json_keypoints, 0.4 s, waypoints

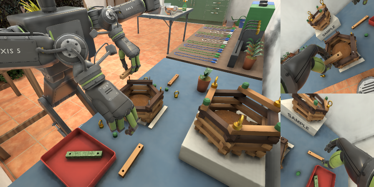R 557 -190 161, -1 0 -100, 100 0 -1, 34, tips 15 23 125, 24 71 125, 7 71 125, -10 40 66, -21 39 60. L 382 74 156, -1 0 -100, -100 -2 1, 14, tips 15 -33 124, 24 -62 125, 7 -62 125, -10 -42 56, -22 -42 51. Base. Camera 758 -379 482, -45 64 -62, 83 56 -3
{"right": {"points": [557.9, -189.6, 280.6, 530.2, -190.0, 160.8, 583.8, -189.7, 160.4], "thumb": [15.2, 22.5, 124.7], "index": [23.6, 70.8, 125.2], "middle": [6.7, 71.4, 125.3], "ring": [-9.7, 40.2, 65.9], "little": [-21.3, 39.3, 59.5]}, "left": {"points": [383.1, 73.4, 276.4, 365.1, 73.5, 156.6, 398.8, 74.2, 156.2], "thumb": [15.4, -33.1, 124.0], "index": [24.1, -61.8, 125.1], "middle": [6.5, -61.9, 124.9], "ring": [-9.9, -42.2, 56.1], "little": [-21.8, -41.7, 51.2]}, "base": [0.0, 0.0, 0.000]}

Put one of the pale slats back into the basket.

{"right": {"points": [557.4, -190.3, 280.7, 529.9, -191.0, 160.9, 583.5, -190.4, 160.6], "thumb": [15.3, 22.5, 124.7], "index": [23.5, 70.6, 125.2], "middle": [6.7, 71.6, 125.4], "ring": [-9.7, 40.1, 65.4], "little": [-21.1, 39.3, 59.6]}, "left": {"points": [380.4, 26.8, 266.7, 369.1, 26.1, 146.8, 389.8, 26.4, 146.7], "thumb": [16.1, -42.9, 120.9], "index": [22.6, -57.1, 123.2], "middle": [6.1, -57.3, 123.3], "ring": [-10.0, -42.4, 55.8], "little": [-21.4, -41.7, 51.2]}, "base": [0.1, 0.1, 0.000]}
